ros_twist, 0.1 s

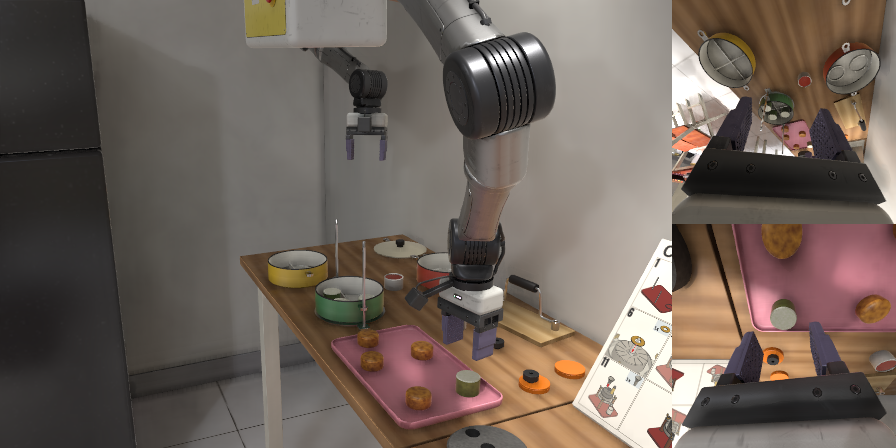R 128 -367 97, 0 1 -100, -19 98 1, 57. L 235 254 302, -8 -12 -99, 82 -57 0, 70. Base. Camera -415 -1140 562, 36 89 -27, 93 -38 -1

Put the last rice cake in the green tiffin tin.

right_twist: {linear: {x: -0.005, y: -0.005, z: -0.019}, angular: {x: 0.00, y: 0.00, z: 0.00}}
right_gripper: {position: 0.057}
left_twist: {linear: {x: 0.000, y: 0.000, z: 0.000}, angular: {x: 0.00, y: 0.00, z: 0.00}}
left_gripper: {position: 0.070}
cmd_vel: {linear: {x: 0.000, y: 0.000}, angular: {z: 0.00}}
